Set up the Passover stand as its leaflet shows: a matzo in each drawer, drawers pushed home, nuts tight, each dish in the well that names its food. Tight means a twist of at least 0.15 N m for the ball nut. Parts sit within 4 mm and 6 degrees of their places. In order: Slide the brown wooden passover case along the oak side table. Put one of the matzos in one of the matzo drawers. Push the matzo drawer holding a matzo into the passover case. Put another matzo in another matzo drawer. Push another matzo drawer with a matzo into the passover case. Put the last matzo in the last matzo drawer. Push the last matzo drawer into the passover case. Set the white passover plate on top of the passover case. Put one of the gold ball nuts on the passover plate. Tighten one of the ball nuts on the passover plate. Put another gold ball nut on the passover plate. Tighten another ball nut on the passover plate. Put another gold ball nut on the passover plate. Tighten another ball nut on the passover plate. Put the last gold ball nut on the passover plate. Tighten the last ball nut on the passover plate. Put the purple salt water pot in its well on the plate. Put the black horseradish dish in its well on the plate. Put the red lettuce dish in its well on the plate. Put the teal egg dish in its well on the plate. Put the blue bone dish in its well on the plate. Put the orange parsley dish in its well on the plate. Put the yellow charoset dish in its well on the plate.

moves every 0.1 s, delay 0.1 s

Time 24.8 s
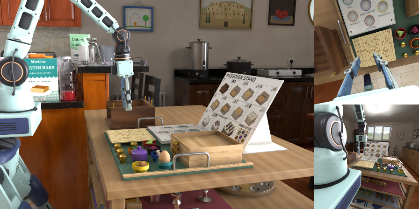C510 R469558574506600501526500404050e395435554

R509536469498500504500
R506527479
R503516489499500500500
hold
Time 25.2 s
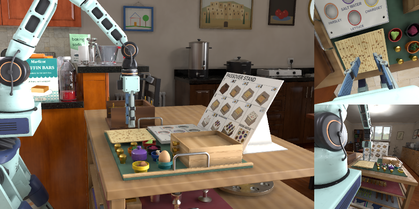C510 R472572562500600499527499404050e410442554

R501500499
hold
R500500500
R500507501
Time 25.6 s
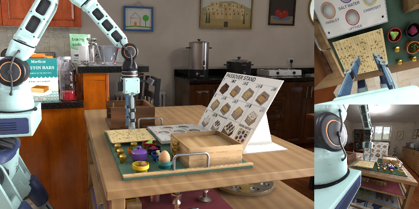C510 R473572562500600499527499404050e410442554

R499517501500501500500
R498521501
R499518501
R499511500
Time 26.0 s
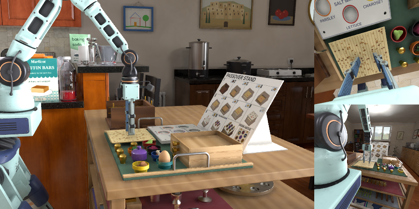C510 R472579563500600499526499403050e414444555

hold
R500502500
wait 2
R496502503
R490501508
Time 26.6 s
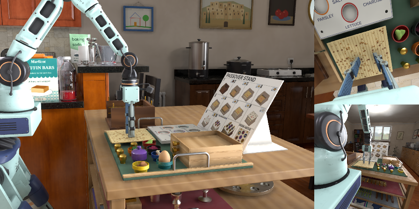C510 R472581563500600499526499403050e415445555

R484501513
R482502514
R481502515
R482503516
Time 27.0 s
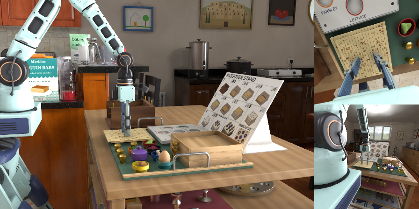C510 R467581567501600499526499403050e412443557

R485503518
R489502520
R492503521500500501500
R494503520
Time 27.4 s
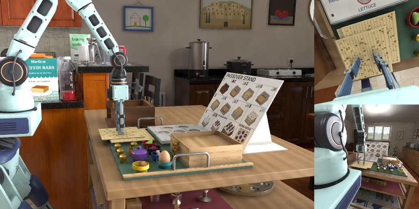C510 R461581574501600499526499403050e409442560

R496503514
R498503507
hold
hold
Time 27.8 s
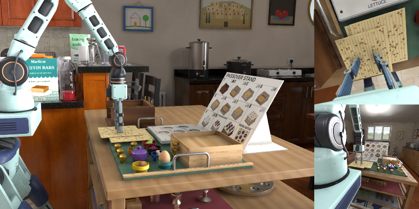C510 R459581580500600499526498403050e408442562

R499493503499500500497
R497481506497499498492
R491468511490498494500
R483461517483497490490
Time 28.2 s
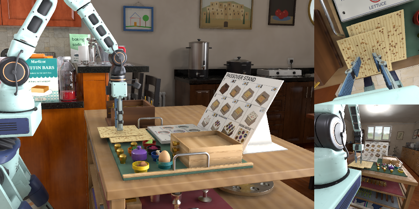C510 R458575582503600495526494404042e400439564

R479464524476496486500
R477470528472496484487
R475485533469496482500
R474503534469496481500e493529569
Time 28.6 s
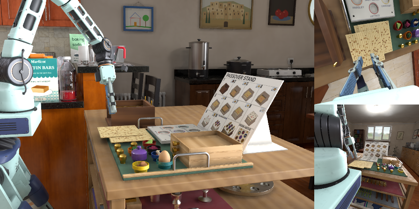C510 R448561592524589462526456414024e386439578

R480524528474496485500
R487540518482498490500
R493539508489499494500
R495529504493499496500
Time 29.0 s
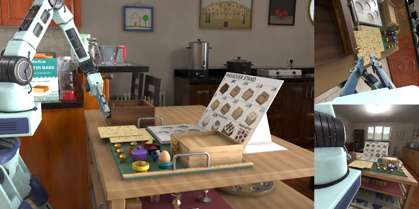C510 R441570602541567438518427434024e386452600

R497514502
R499505501
hold
hold
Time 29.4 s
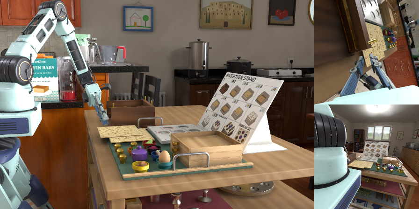C510 R440578603544561434516423439024e386460609

R502506497
R503511494
R503511492
R502507493500499500500
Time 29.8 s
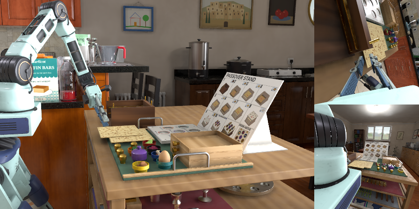C510 R440581602544561434516423438024e387461610

R502505493
R502505494
R501504496
hold
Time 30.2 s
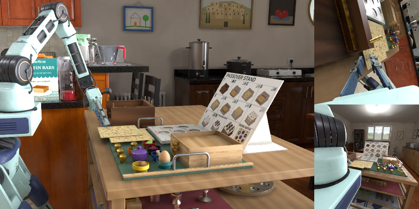C510 R441583599544561435517423439024e387462611

hold
R500499500500500500476
hold
hold
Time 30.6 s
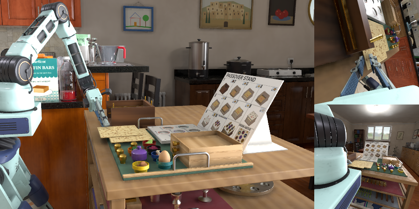C510 R441584599544561435517423439016e387462611

hold
hold
hold
R500496500500500500500
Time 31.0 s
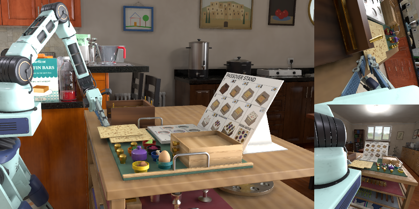C510 R441583599545561434516422439011e387463611

R500491500499500500500
R501487500498500500500
R501483500497500499500
R501480499496500498500
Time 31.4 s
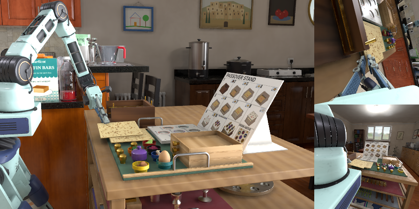C510 R442578599545558432516420443008e386461609

R500478497495500498500
R501479494495500499500
R502480493495500499500
R503481492495500498500
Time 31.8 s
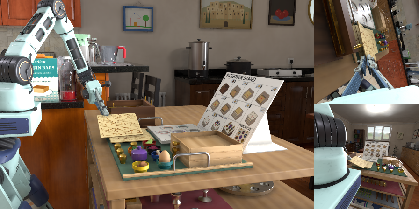C510 R442570597546552428514416448004e385459608

R503482492496500499500
R504480492
R508477491
R521477481499501499500
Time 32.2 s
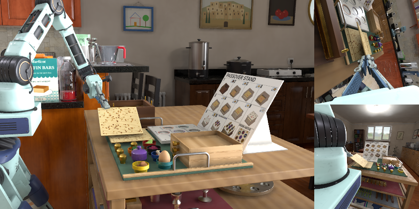C510 R444561594547548426514413452003e384455604

R534479470
R541482465
R542484464499499499500
R542487463
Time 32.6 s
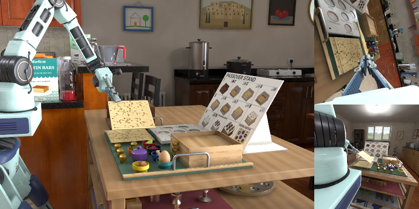C510 R459552581546548425513413452003e388449596

R543490463
R542493463499500500500
R543495463
R543497464499499499500
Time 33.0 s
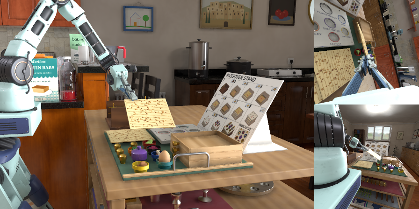C510 R477548565546547424513412454003e395448590

R544499463
R544501465
R544503466499499500500
R544504466
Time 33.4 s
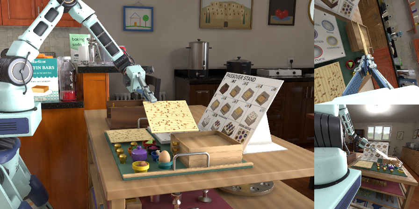C510 R496548549546546424512412454003e405451588

R544505464
R543506464500499499500
R541505466
R533505474
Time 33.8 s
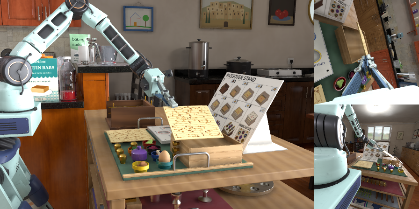C510 R515550533546545424512411455003e417457585

R522504482
R511502492
R504501499
hold
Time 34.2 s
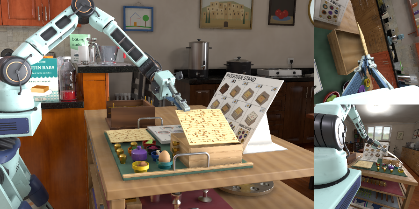C510 R523551527547545424513411455003e424462582

R500500500
R500501500
R499508502
R498515505500499499500
R499521506502499500500
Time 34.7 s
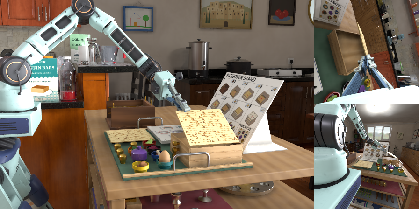C510 R523554527547545424512412455003e425464584

R499523505505500501514
R499522504509500503500
R498521505512500504500
R497517505512500503496
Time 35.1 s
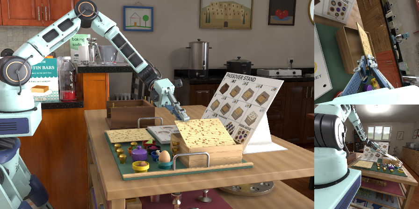C510 R523562529547551428514415449012e427465583

R498514504511500502500
R499508501507500502500
R500501499502499501509
R500496501
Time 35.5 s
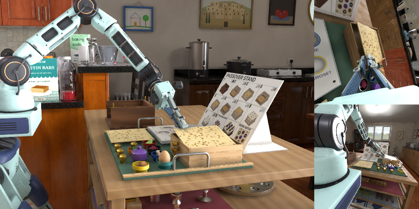C510 R522568530545563436517424437008e428462577

R498494505500500500500
R498493507
R498493507
R499496504
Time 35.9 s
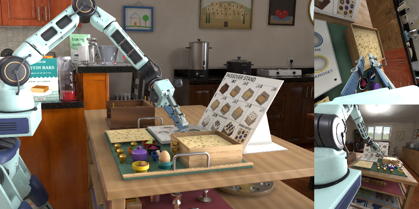C510 R521565532545562436517424438019e426461577

hold
hold
R500491498501497504500
R499483495501494509500
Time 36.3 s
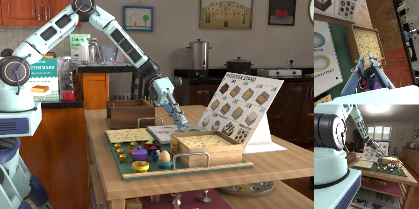C510 R521565533545563436518424438019e425459576

R498487488502487518500
R497497485503480526500
R497500482504475528500
R496500482506473526500
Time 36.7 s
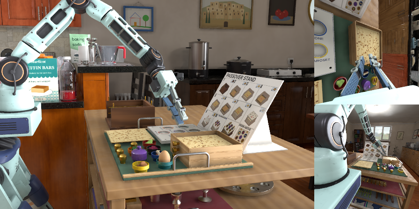C510 R520560529538574445547433442019e425453563

R496501482508471524500
R497503483509470522500
R497505484510469521500
R497507485510468520500
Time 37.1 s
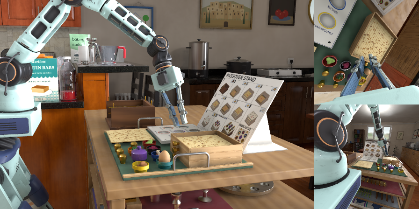C510 R519561521525592471590467471019e426453534

R497507485511468518500
R496508485512468517500
R496508487511473514500
R497507492508480510500
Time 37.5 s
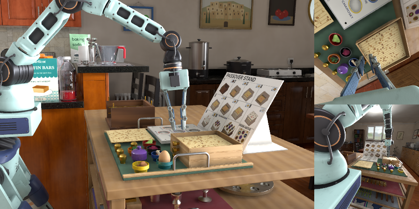C510 R517564514507600494599494513019e432463517

R498504497505488505500
R499502499
hold
hold
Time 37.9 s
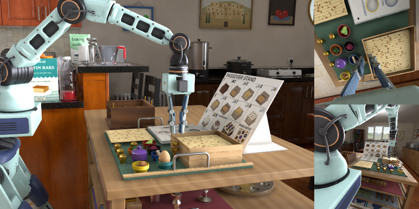C510 R517565512501600501596499527019e434467514

R501509500499501500503
R501518499
R501521499
R500517500
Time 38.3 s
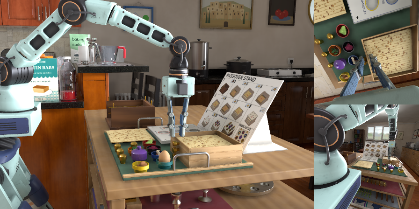C510 R517569512500600500596500526022e435469515

R499509500
R500503500
hold
hold
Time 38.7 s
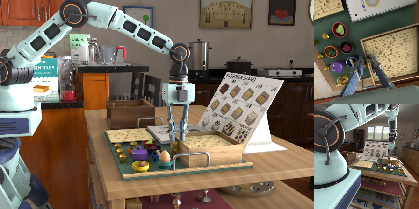C510 R517573512501600500596499526022e436470514

R500502501
R501503502
R502503502
hold
R499501501
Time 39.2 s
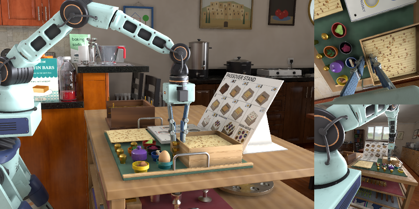C510 R518573513501600500596499526021e436470514

R497499500500500500478
hold
hold
hold
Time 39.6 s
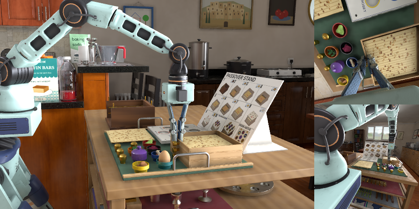C510 R517573513501600500596499526004e435469514

hold
hold
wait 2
Re499503493
Re498507485
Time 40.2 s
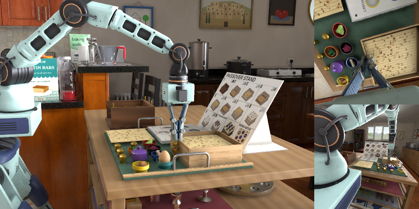C510 R517573513501600500596499526003e435470514

Re497509481
Re497510480
Re497512480
Re497513481
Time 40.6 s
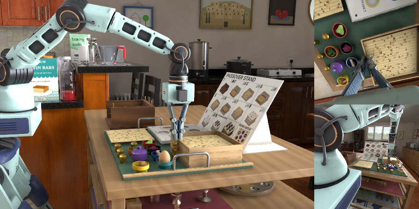C510 R517573513501600500596499526003e434473507

Re498514481
R499497500e498512484
R499490501e496503492
R495483504
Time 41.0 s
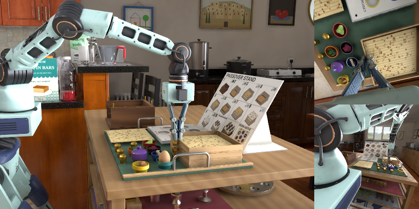C510 R517572512501600500597499526003e433479499

R485478513
R474476522
R466476529
R463478534501499500500
